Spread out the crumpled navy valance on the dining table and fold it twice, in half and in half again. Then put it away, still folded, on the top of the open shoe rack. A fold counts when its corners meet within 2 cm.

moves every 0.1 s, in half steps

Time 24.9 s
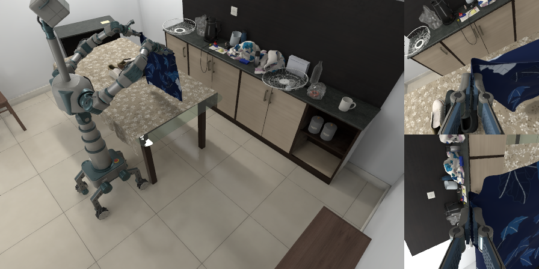C545 R441739705560553560462585463002e396715593 L369739777560553560542542420002e267750742

hold
hold
hold
hold
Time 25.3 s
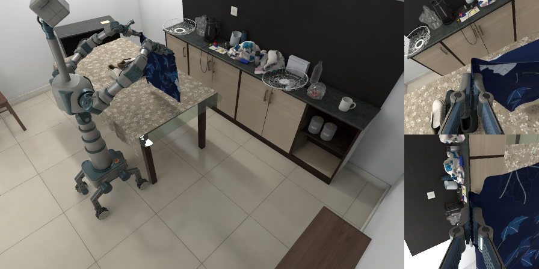C545 R441739705560553560462585463002e396715593 L369739777560553560542542420002e267750742

hold
hold
hold
hold
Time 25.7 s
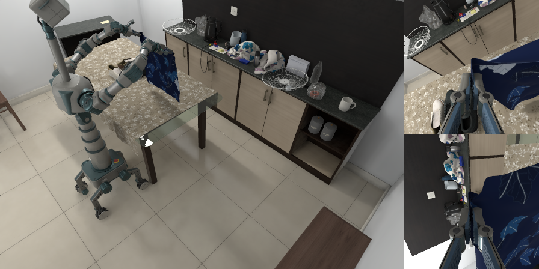C545 R441739705560553560462585463002e396715593 L369739777560553560542542420002e267750742

hold
hold
hold
hold
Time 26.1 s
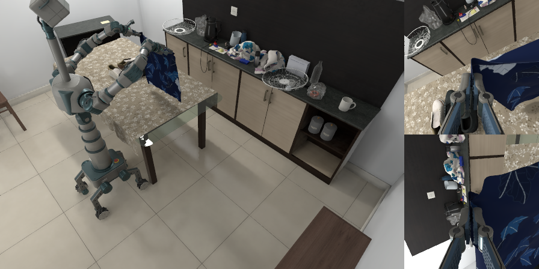C545 R441739705560553560462585463002e396715593 L369739777560553560542542420002e267750742

hold
hold
hold
hold
